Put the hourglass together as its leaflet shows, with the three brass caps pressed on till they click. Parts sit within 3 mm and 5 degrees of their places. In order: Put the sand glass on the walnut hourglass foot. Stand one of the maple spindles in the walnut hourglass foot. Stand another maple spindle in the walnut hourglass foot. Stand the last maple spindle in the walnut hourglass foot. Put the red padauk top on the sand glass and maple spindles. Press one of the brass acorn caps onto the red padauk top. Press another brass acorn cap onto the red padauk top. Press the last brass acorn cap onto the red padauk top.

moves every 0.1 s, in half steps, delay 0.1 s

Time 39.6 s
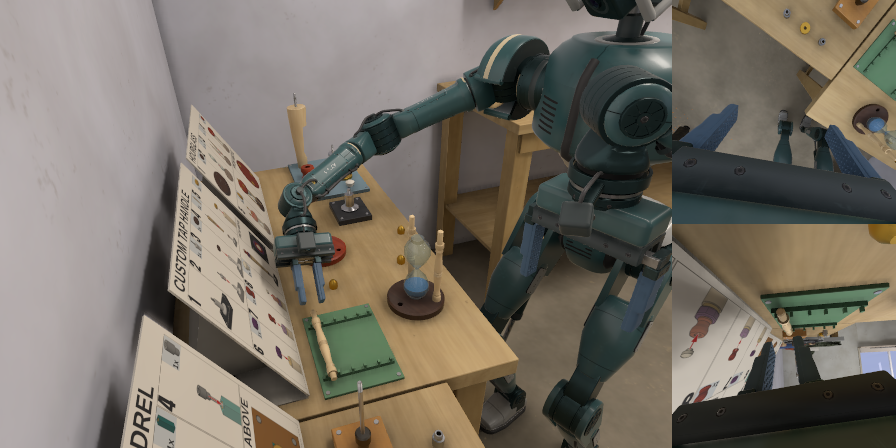C532 R478639407514552416596514524024e521597506 L563591345501600499443501582110e636552342

R501540502500502500500
R500534500500502500500
R500524500
hold
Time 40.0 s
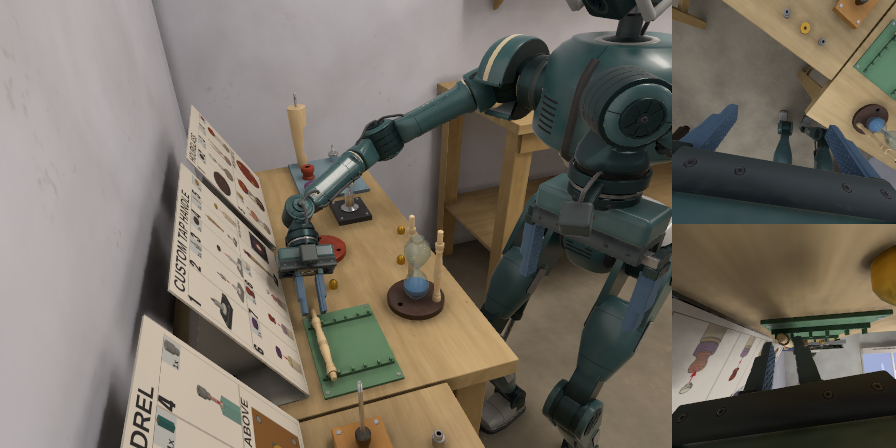C532 R478646407513552416596514523024e522601504 L563591345501600499443501582110e636552342

R500504500
hold
R500502500500500500476
hold
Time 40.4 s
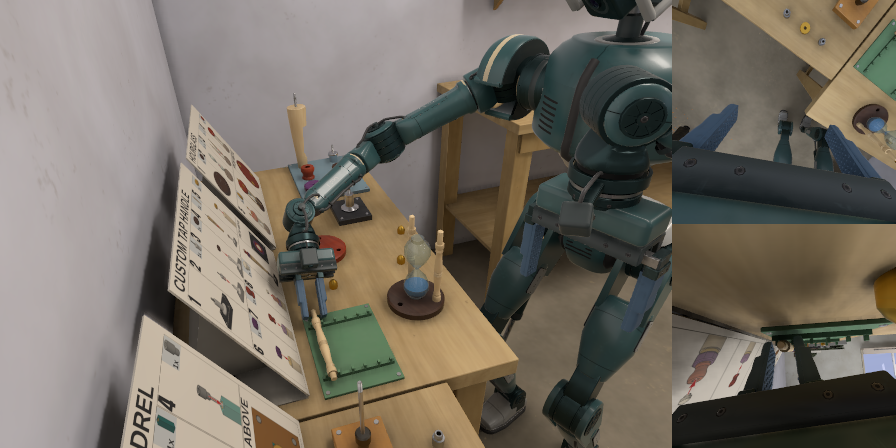C532 R478647407513552416596514523023e522601504 L563591345501600499443501582110e636552342

hold
hold
hold
hold
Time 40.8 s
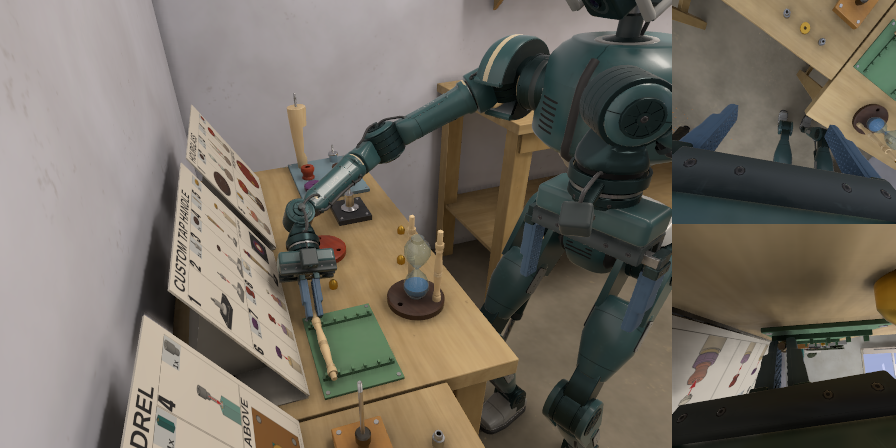C532 R478647407513552416596514523009e522601504 L563591345501600499443501582110e636552342

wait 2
R500494500
R500488500
R501478502502500501500
R504468501505500505500
R517452502516500512500
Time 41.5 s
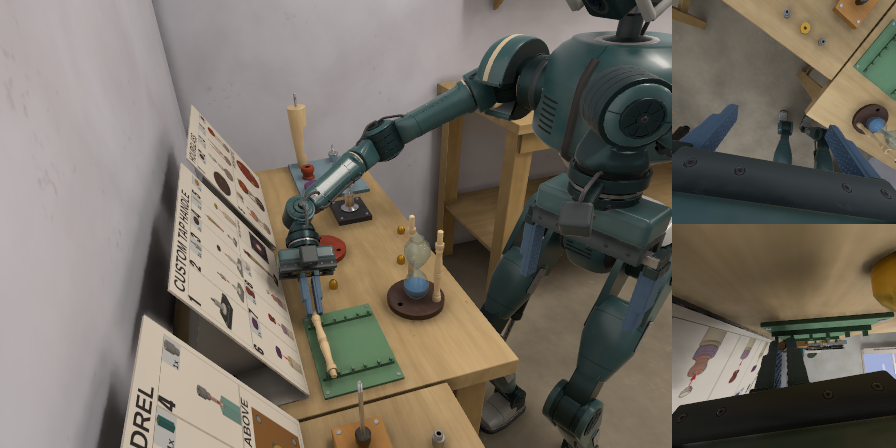C532 R478644407512554416596514523009e521598507 L563591345501600499443501582110e636552342

R530440504526498522500
R543426507539496531500
R553420511550496534500
R555418512557494537500
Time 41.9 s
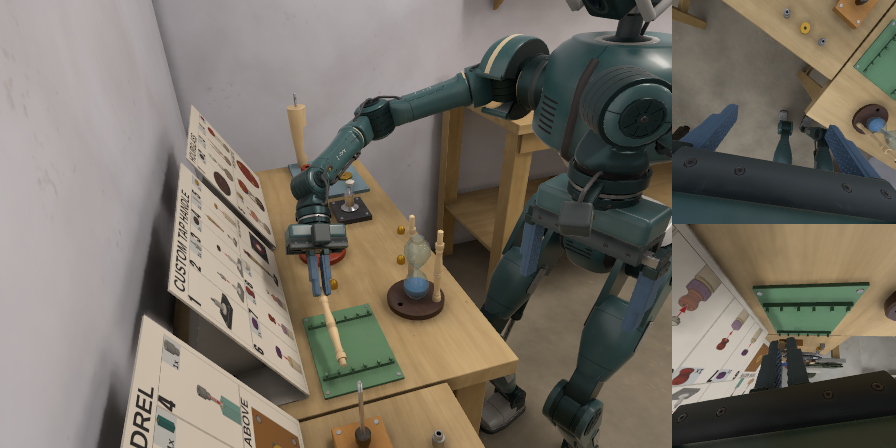C532 R485630408502572431592525529009e516579512 L563591345501600499443501582110e636552342

R555418512562494538500
R554424511563492535500
R556430510564492533500
R556446508567490528500
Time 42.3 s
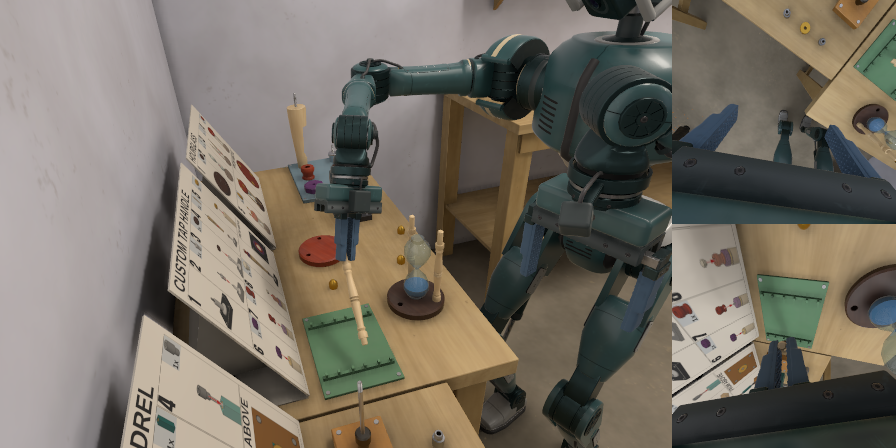C532 R498611410481595474582530549009e516558499 L563591345501600499443501582110e636552342

R558464508568490523500
R557482506570490521500
R557496506567490518500
R551502505555492512500
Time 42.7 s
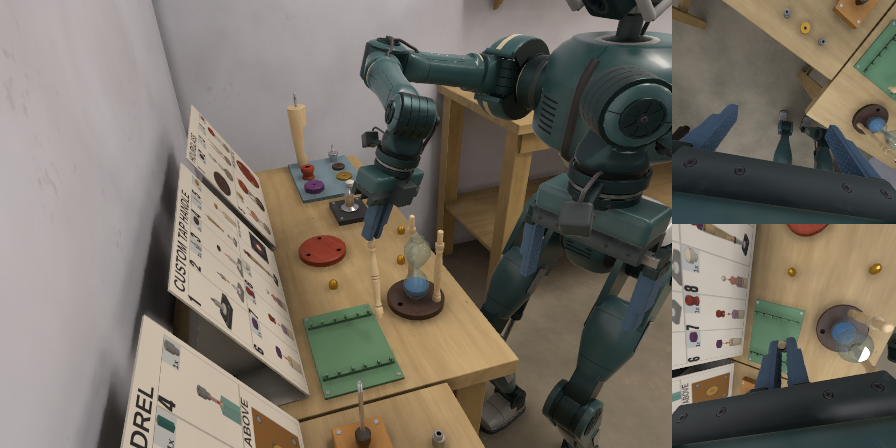C532 R510606412466592519573513567009e525549475 L563591345501600499443501582110e636552342

R543506507541494508500e542490433
R531510508526496504500e531486459
R520512507513498501500e517490479
R512512507e505496495
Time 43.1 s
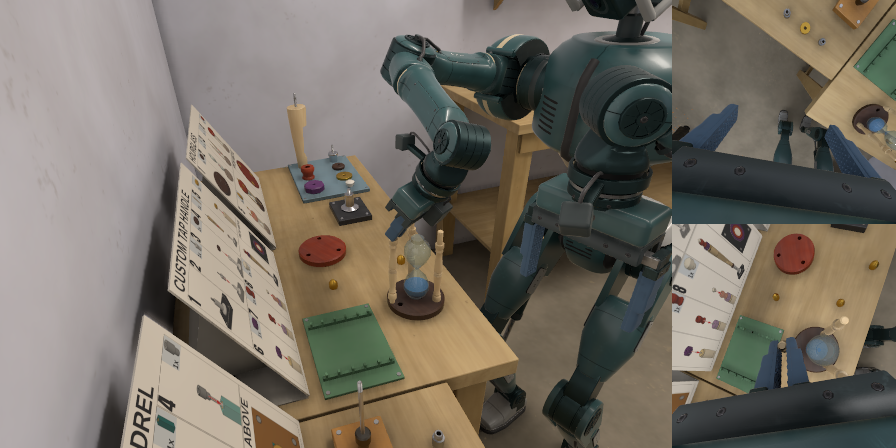C532 R517607413462585537571501570009e532547465 L563591345501600499443501582110e636552342

R505508505
R502502501
hold
hold
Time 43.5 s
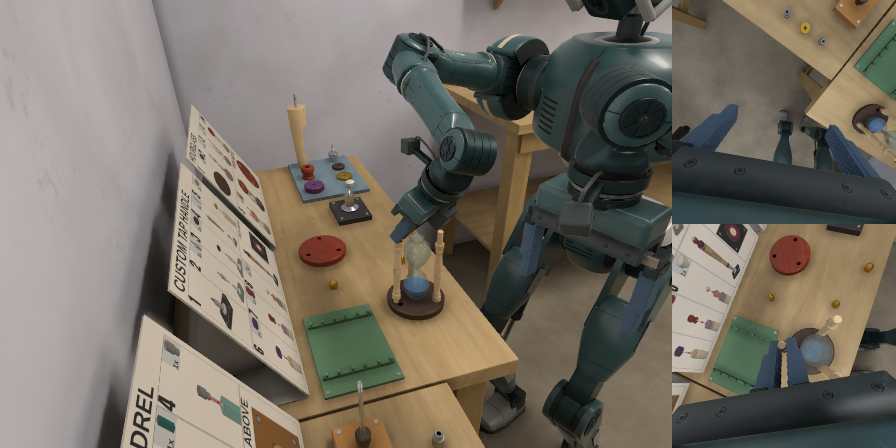C532 R518609414463585537571500570009e532547465 L563591345501600499443501582110e636552342

hold
R502500499501500496500
R506502498500500494500
R504506499
R502508499
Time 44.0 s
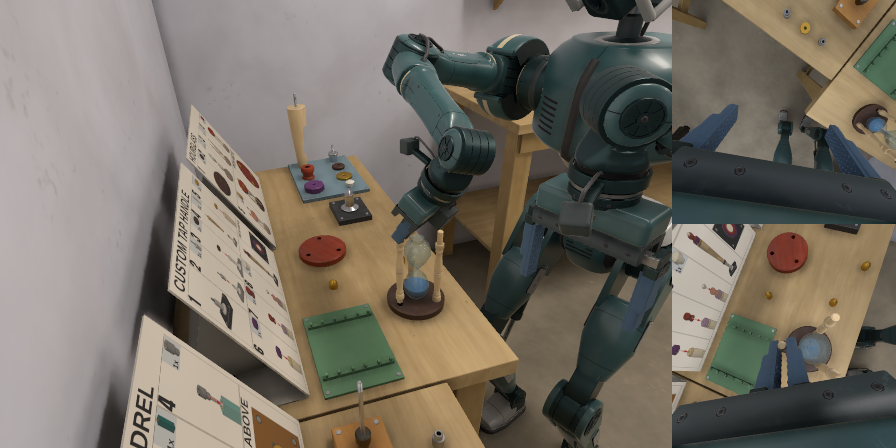C532 R519609413465586537571498570009e532548465 L563591345501600499443501582110e636552342

R500510500
R500510500
R500512500
R500512500
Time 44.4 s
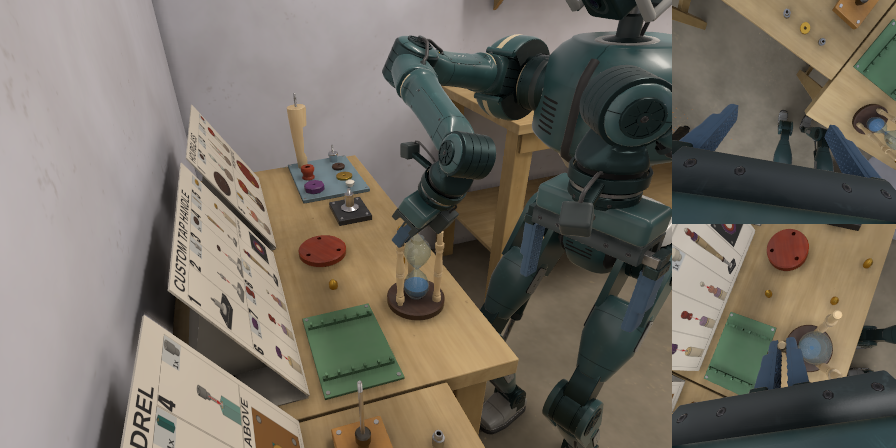C532 R519612413465586537571499570009e532549465 L563591345501600499443501582110e636552342

R500510500
R500508500
R500506500
hold
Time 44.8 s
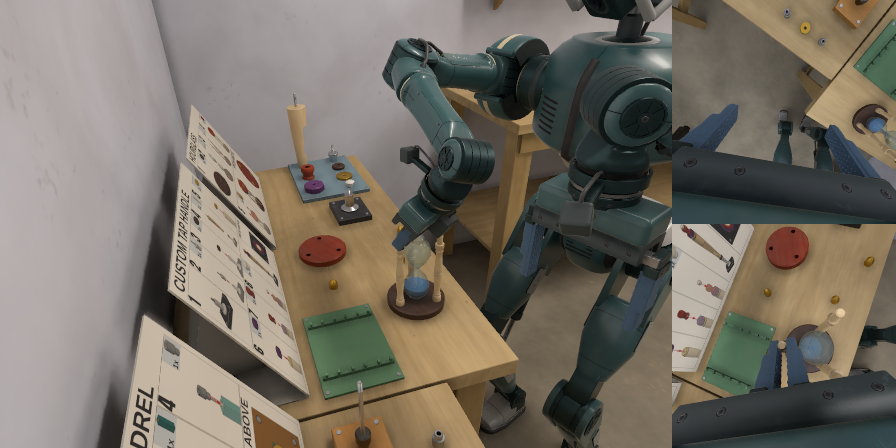C532 R519612413465586537571499570009e532549465 L563591345501600499443501582110e636552342

hold
R500504500499500498516
R500502500
R500500500
hold
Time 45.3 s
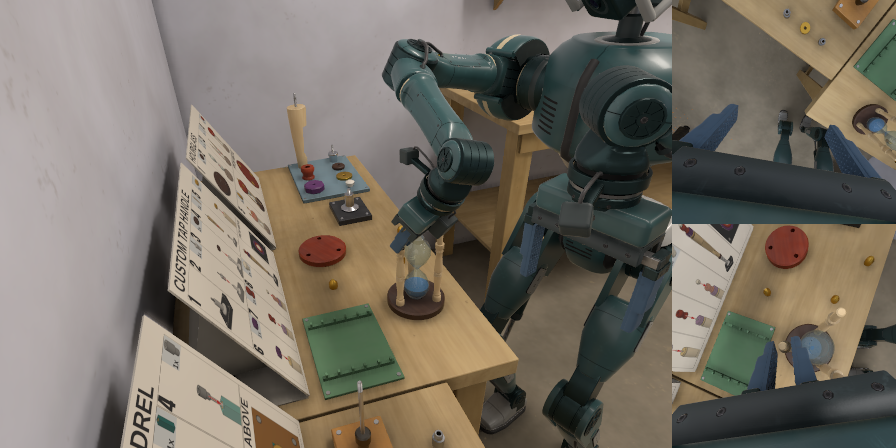C532 R519613413465586537571498570025e531550465 L563591345501600499443501582110e636552342

hold
hold
hold
hold
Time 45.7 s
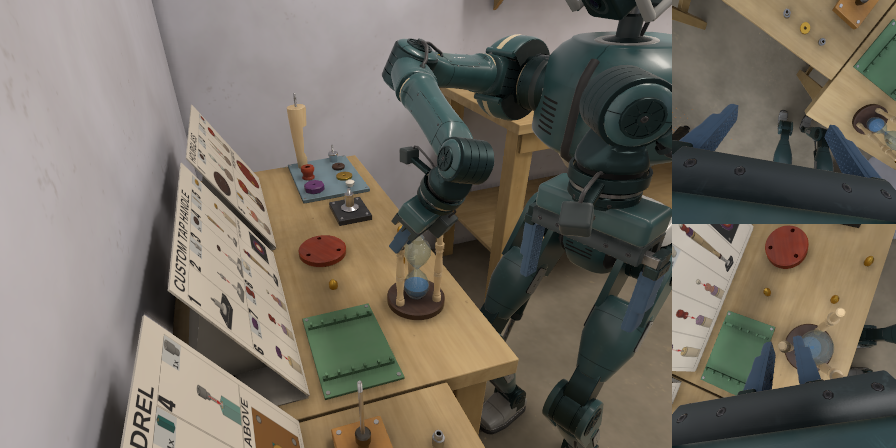C532 R519612413465586537571498570025e531549465 L563591345501600499443501582110e636552342

R500494500
R502488499
R500482500
R497480505499498498500
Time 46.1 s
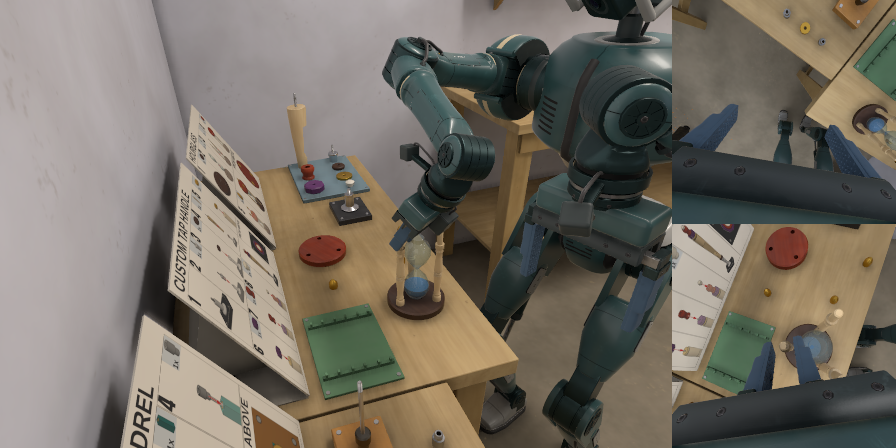C532 R519610413465586537571498570025e532548465 L563591345501600499443501582110e636552342

R488488518497496495500
R476502533495492489500
R461520549494486485500
R452534562493482481540
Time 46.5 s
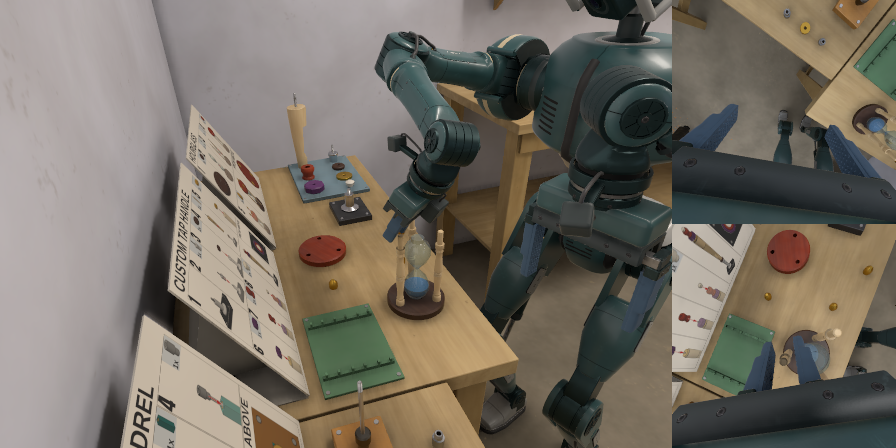C532 R514610420469590532566496575025e526547475 L563591345501600499443501582110e636552342

R448544570492482479540
R448548571490482478540
R451550573491480480540
R451548573489480480540
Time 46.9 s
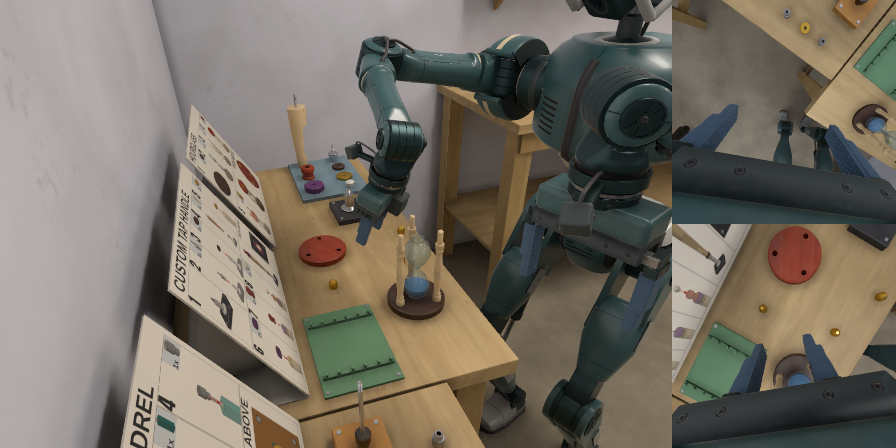C532 R502622437481596520552492585060e518553496 L563591345501600499443501582110e636552342

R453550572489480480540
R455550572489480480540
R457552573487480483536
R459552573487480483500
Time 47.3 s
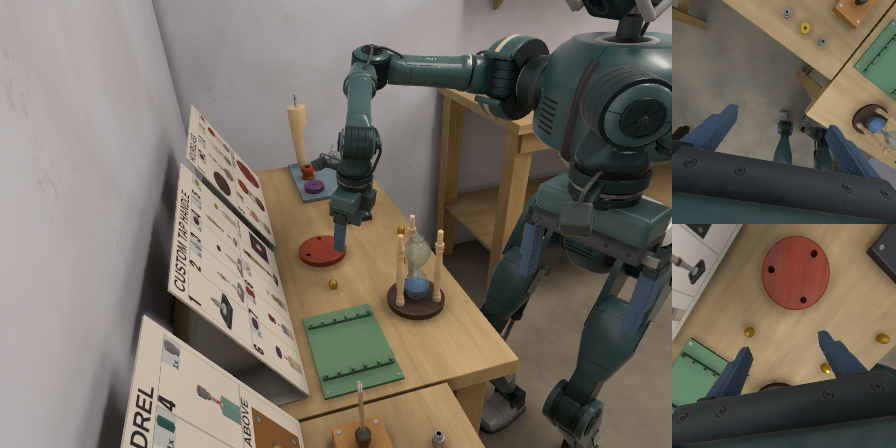C532 R493633453492599508538495592096e516560516 L563591345501600499443501582110e636552342

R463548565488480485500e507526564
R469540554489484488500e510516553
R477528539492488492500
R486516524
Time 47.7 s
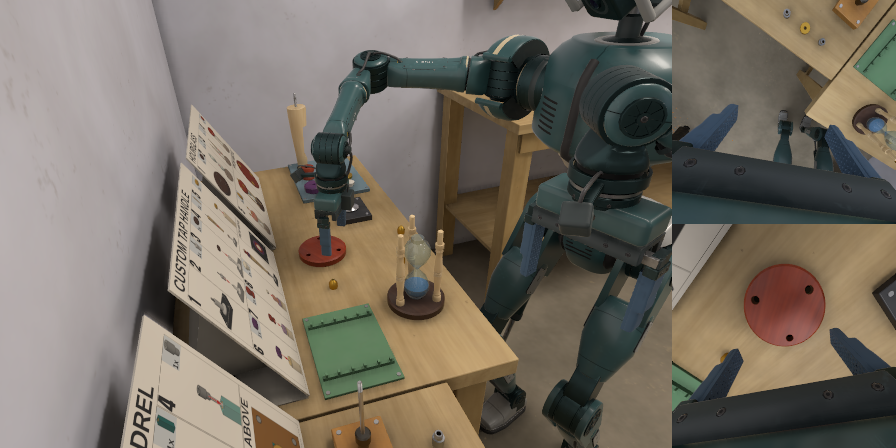C532 R487640463499600501528500596110e517565528 L563591345501600499443501582110e636553342

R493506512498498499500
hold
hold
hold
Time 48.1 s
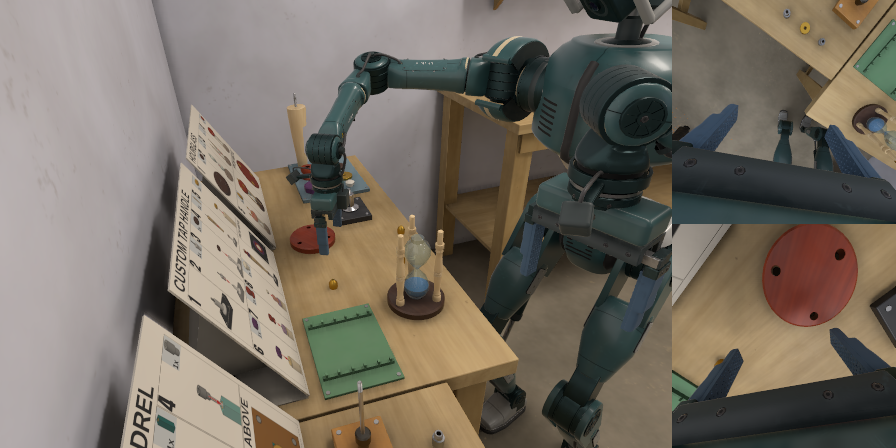C532 R486641465500600500527501596110e518566529 L563591345501600499443501582110e636553342

R499498504
R495496514
R487496528
R481498538
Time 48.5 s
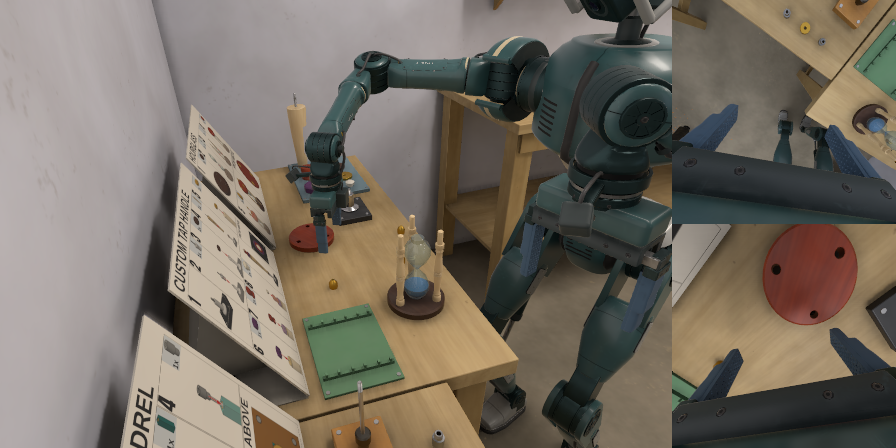C532 R485640468500600500527501596110e518566531 L563591345501600499443501582110e636553342

R478500543
R480502541
R483504531502500499500
R489504520
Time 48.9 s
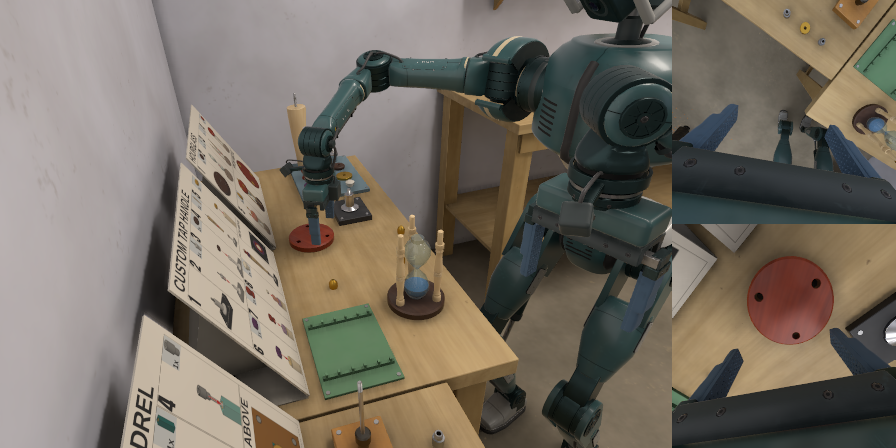C532 R481641476500600500527500596110e520566536 L563591345501600499443501582110e636553342

hold
hold
hold
R501504502
R503508503
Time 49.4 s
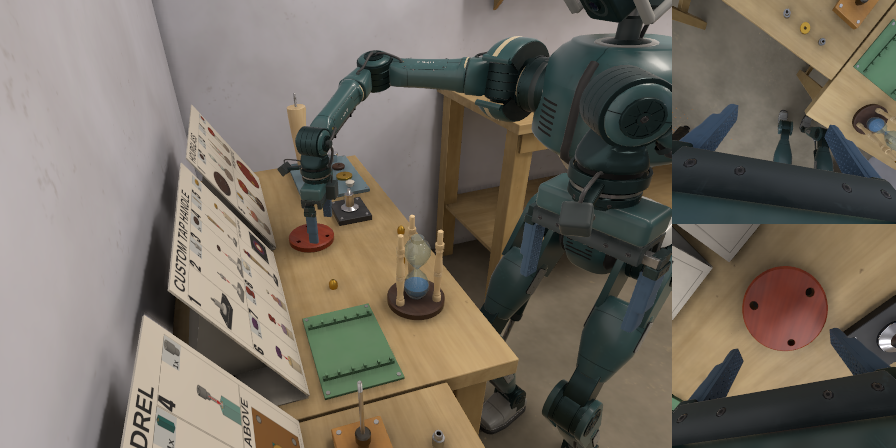C532 R481641477500600500527500596110e520566537 L563591345501600499443501582110e636553342

R504518507
R504526509
R503534510
R499534504
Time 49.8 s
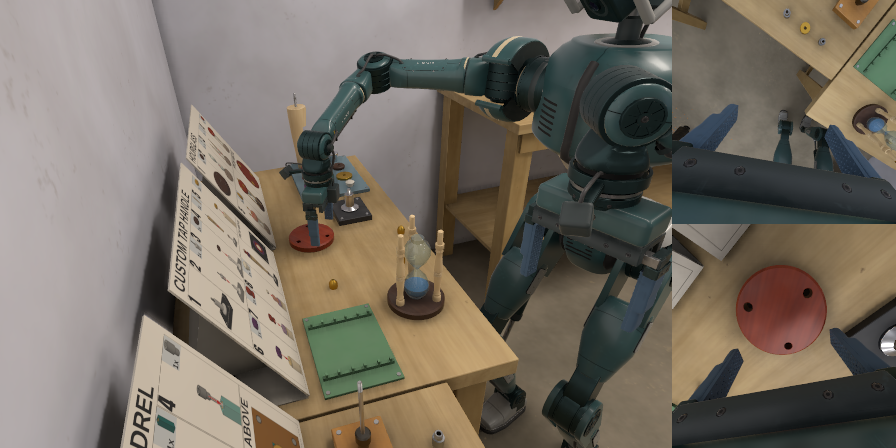C532 R481645479500600500527500596110e520568537 L563591345501600499443501582110e636553342

R493528504
R488518503
R490510503
R494504502
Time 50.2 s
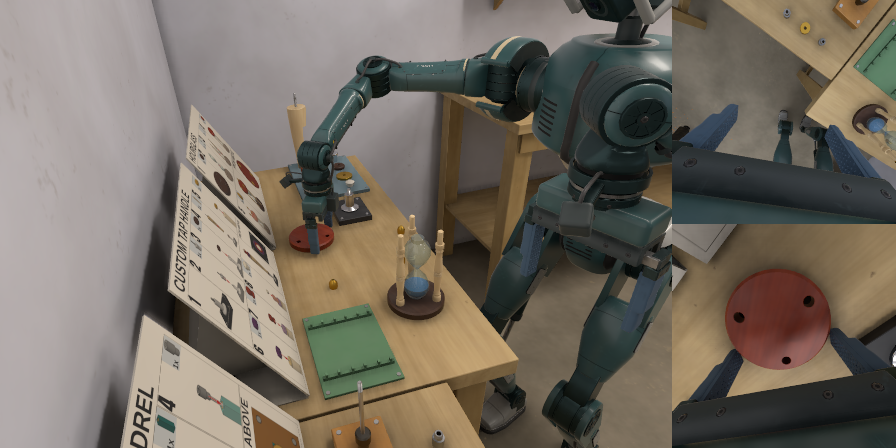C532 R480651480500600500527500596110e520570536 L563591345501600499443501582110e636553342

hold
hold
R500500500500498500460
R500500500500500500460
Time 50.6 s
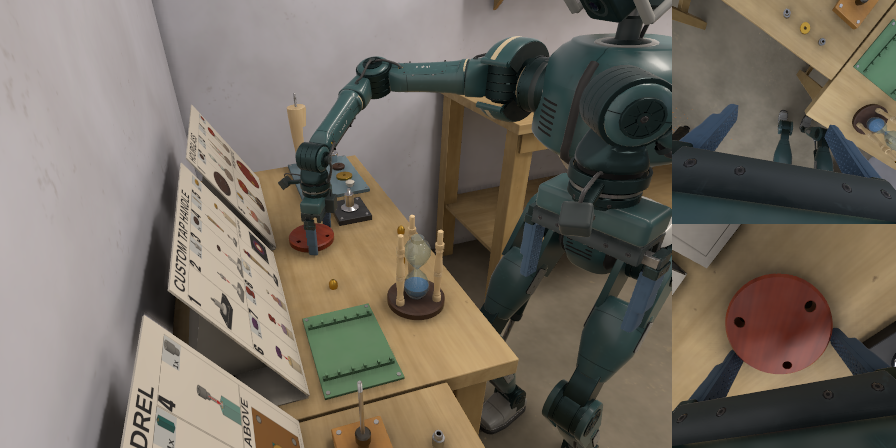C532 R479651480500600500526500596108e520570536 L563591345501600499443501582110e636553342

R500500500500500500460
R500500500500500500490
R500500500500500500490
R500500500500500500490
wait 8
R498496501
R500490500
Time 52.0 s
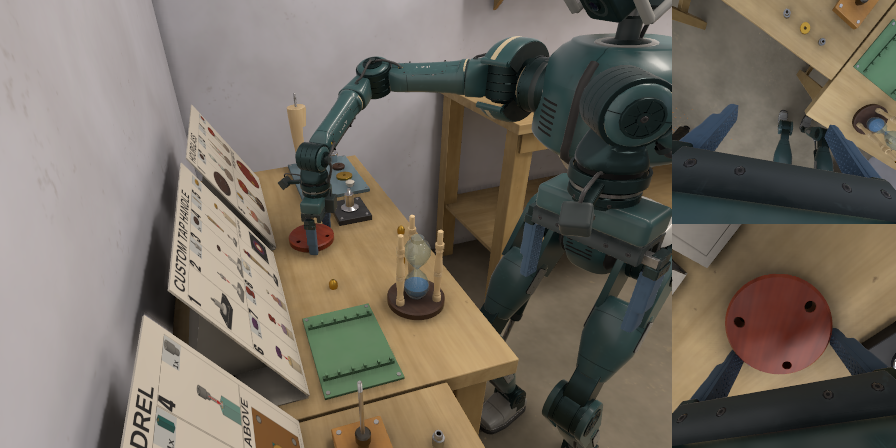C532 R479651480500600500527500596108e520570536 L563591345501600499443501582110e636553342

R501478498
R506466492
R517452479500502500500e499476498
R528442464500504500500
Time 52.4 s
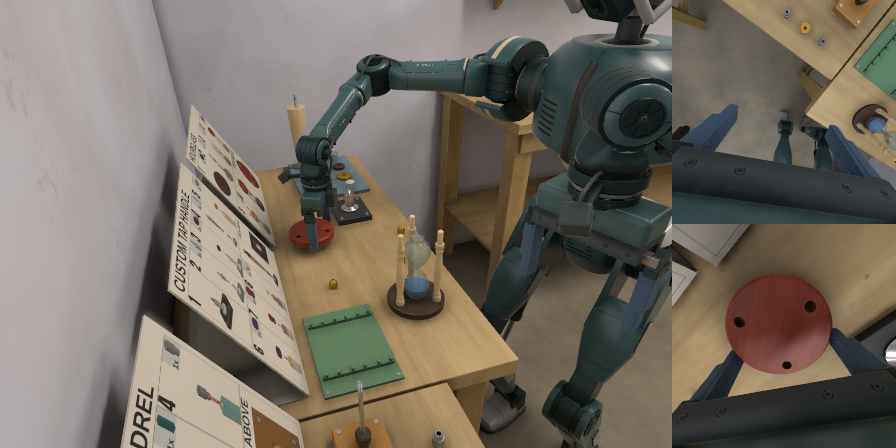C532 R481644478500600500527500596108e520567537 L563591345501600499443501582110e636552342

R540438448500504500500
R548436440500504500500
R553432434500506500500
R555432434500506500500
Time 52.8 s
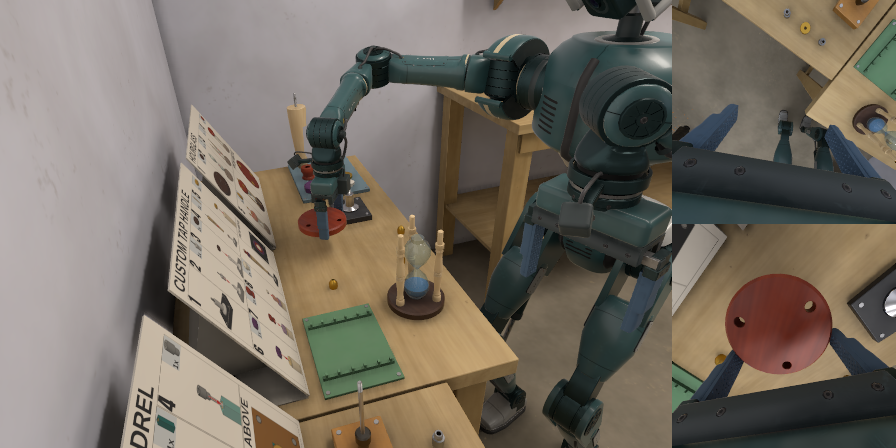C532 R490630465500600500531500595108e519562532 L563591345501600499443501582110e636552342

R555434434500506500500
R553434434500506500500e494462452
R553434432500506500500
R553434432500506500500
